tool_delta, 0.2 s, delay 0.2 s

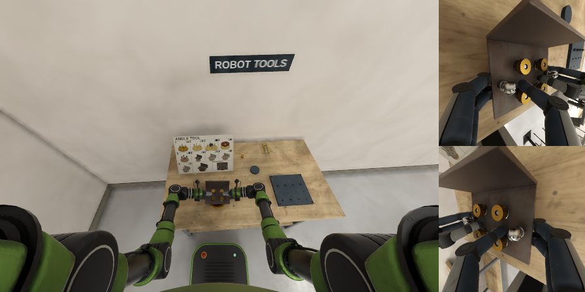R 38 950 332, -58 81 14, 82 57 10, 26, tips 0 -18 145, 12 27 149, -12 22 148. L -62 946 331, 57 80 18, 82 -57 -8, 26, tips 0 19 145, 12 -28 149, -12 -22 148. Base. Head 0 52. Camera 1023, 0 79 62, 100 0 0

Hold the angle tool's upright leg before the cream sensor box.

R496498496498500497485t500500500i500489496m500495498 L498502496502500502485t500500500i500512497m500504499 B432500500 E500500
